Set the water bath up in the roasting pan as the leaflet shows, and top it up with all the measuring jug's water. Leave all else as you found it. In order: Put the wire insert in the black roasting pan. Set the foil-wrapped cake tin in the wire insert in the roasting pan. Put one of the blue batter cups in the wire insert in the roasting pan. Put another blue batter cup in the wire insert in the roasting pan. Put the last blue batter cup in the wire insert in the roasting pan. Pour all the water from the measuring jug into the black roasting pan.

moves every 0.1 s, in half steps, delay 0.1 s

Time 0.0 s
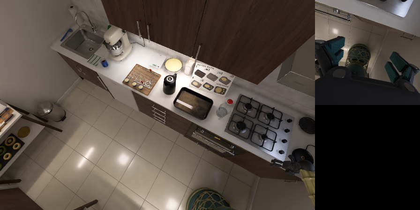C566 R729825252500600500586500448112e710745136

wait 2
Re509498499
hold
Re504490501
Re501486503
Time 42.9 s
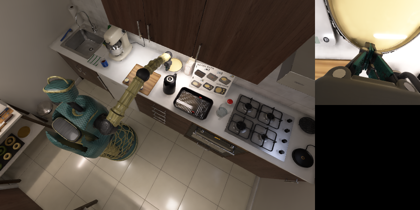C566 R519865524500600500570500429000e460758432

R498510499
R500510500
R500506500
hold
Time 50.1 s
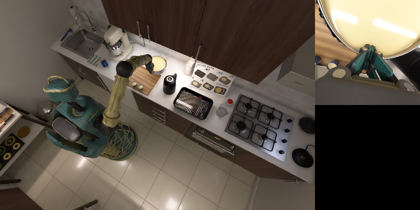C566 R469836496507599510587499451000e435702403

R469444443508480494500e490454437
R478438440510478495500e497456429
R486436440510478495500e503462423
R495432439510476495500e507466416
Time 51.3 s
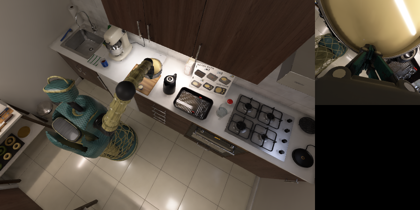C566 R476805457502599510600497506000e449687351

R577470446511478499500e561532421
R586476447511480499500e565538427
R589480448511480499500e566544430
R596486448511480499500e567548434
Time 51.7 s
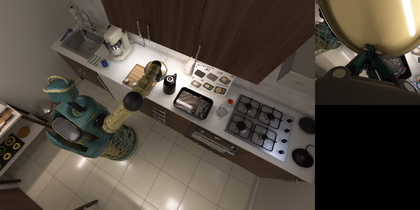C566 R494802446501600510597497522000e460693337

R598488449511480499500e568552437
R600488449512482502500e566556442
R600490449512482502500
R600490449510482501500
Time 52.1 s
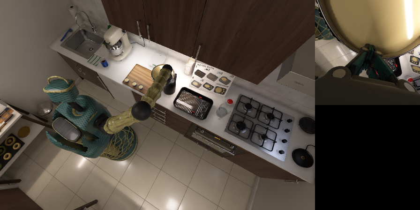C566 R516801435500599510593496537000e470701326

R599490451510480501500
R600490456509480503500
R598492453508482503500e561566470
R598492453508482503500
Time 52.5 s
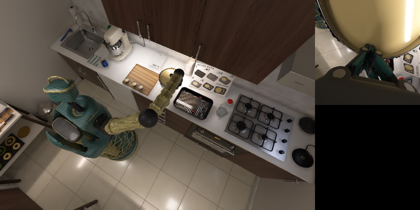C566 R535801426499600510587496549000e477708320

R596492454509482503500
R591492457509482503500
R588494460509482503500
R584500465507482504500
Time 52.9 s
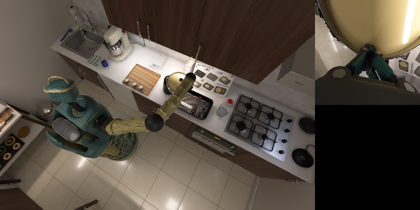C566 R558802415498600509578495563000e487720316

R579504468507482504500e548558514
R573510472507484504500e545558515
R563518475509486505500e543556517
R554522478509486505500e542552519
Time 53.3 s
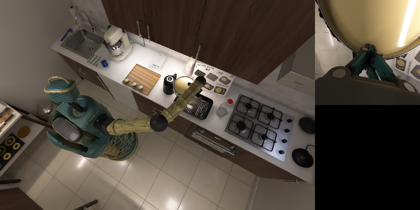C566 R576807408497600508569497573000e493729320

R546528484507486504500e542552520
R537536491507488504500e541550522
R528544497507490504500e541554522
R519548500507490504500e541556522
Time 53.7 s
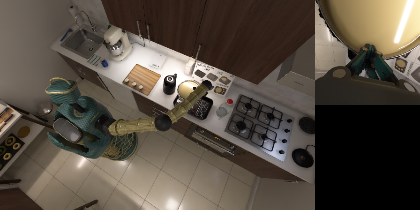C566 R587818405496600507561496579000e498736324

R511548504508490507500e542560525
R506550508508490507500e544564526
R503552510506490506500e543568527
R499550510504492506500e543570527
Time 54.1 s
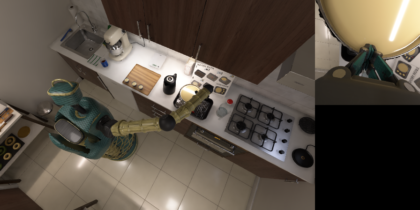C566 R592831405496600507556496583000e501741327

R496544511506492506500e544572526
R494534511506494506500e542572525
R493524508506496506500e543574523
R491512508506498508500e543572523
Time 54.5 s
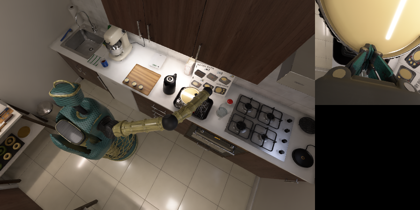C566 R595845407497600507551496586000e503746331

R490504505506498508500e542568520
R488496504e539568515
R489492502506500513500e542564514
Re540566514
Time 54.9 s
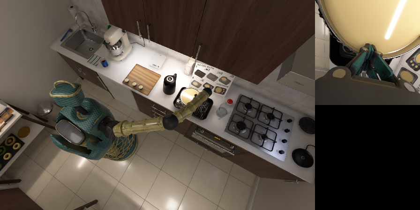C566 R595847407495600507550496586000e504747333

R490490503506500515500e538564513
Re533564509
R493490502504500512500e530560510
Re527558509
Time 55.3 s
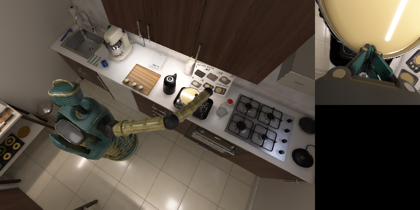C566 R595847407492599507550498586000e505748333

R493490502504500512500e525560508
Re523560508
R492490504504500512500e519556506
Re519554506
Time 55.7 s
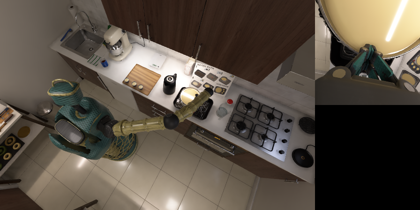C566 R595847407490599507550499586000e506749333

Re519554506
Re518552504
Re518550504
Re518550504
Re518550504
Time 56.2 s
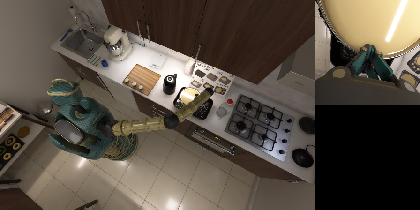C566 R595847407490599507550499586000e506749334

R491492501e518552504
R491496501e518554504
R490502503e518556508
R492512504e519562506
R492520504e521564505
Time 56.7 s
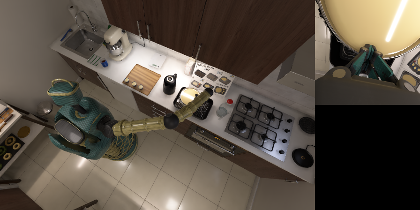C566 R594849407490599507550499586000e506750334

R491526501e523566508
R491530501504498512500e520568509
R493532502e520570509
R493530502e521568507
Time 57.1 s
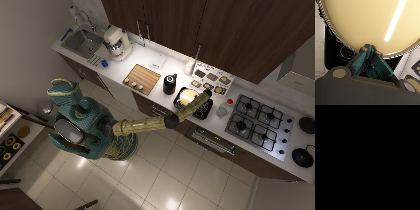C566 R594857407489599507550500587000e508754335

R493528502e517566506
R492522504e516566508
R492516504e515562505
R490510503e513558505
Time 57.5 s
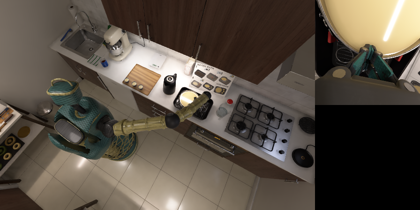C566 R594865407489599507550499587000e509757336

R491504501504500508500e511556504
R490500503e511554504
R490494503502500507500e511550504
R490494503503500505500e511546504
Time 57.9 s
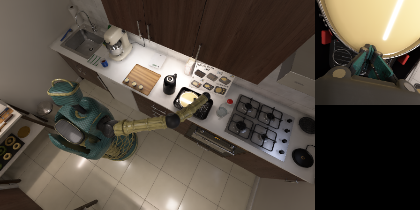C566 R595869407491599506550499587000e509758337

R490494503501500504500e509544503
R490492503499500502500e510542501
R490494503498500499500e510538501
R491496501497500497500e508534503
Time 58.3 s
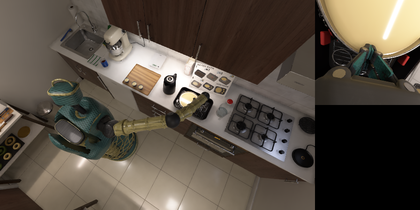C566 R594869407493600505550499586000e509757338

R493504502490500486500e509530505
R493496502490500486500
R495506503494500492500
hold
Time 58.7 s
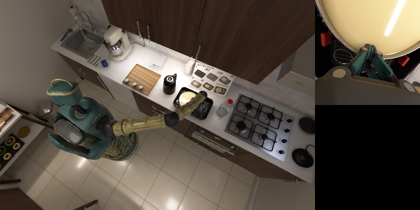C566 R594868407502600499550500586000e507754339

R497512501498498499500
hold
R501510498500500500500
hold
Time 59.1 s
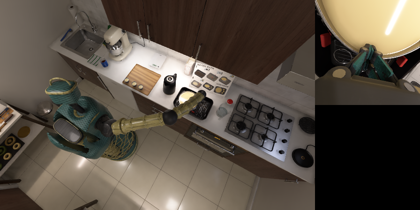C566 R593869408503600498550500587000e508756340

hold
hold
R503506492
R503502491
